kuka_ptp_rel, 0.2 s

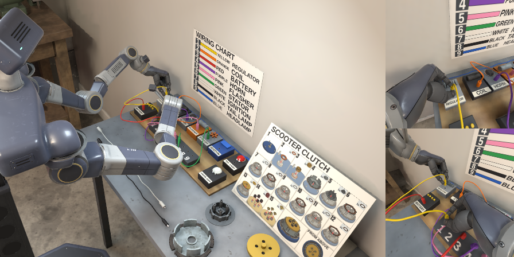R joints 8 71 -81 59 83 -42 30, 585 134 86, -26 49 -83, 91 42 -3, 1, tips 15 35 125, 16 58 126, 7 44 67, -10 41 60, -21 40 54. L joints 11 58 22 45 23 -77 -16, 695 266 88, 0 -54 -84, -100 -1 0, 0, tips 14 -36 125, 16 -58 126, 6 -44 67, -10 -41 60, -21 -41 54. Torso joints 559. Base. Camera -101 -1022 1114, 46 62 -63, 82 -57 4

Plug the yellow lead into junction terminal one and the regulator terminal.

R: PTP_REL {A1 -0.05, A2 -0.62, A3 -0.09, A4 -0.20, A5 -0.26, A6 0.46, A7 -0.31}
R: GRIP(0.0)
L: PTP_REL {A1 -0.02, A2 -0.05, A3 0.00, A4 0.12, A5 0.00, A6 -0.05, A7 0.03}
L: GRIP(0.0)
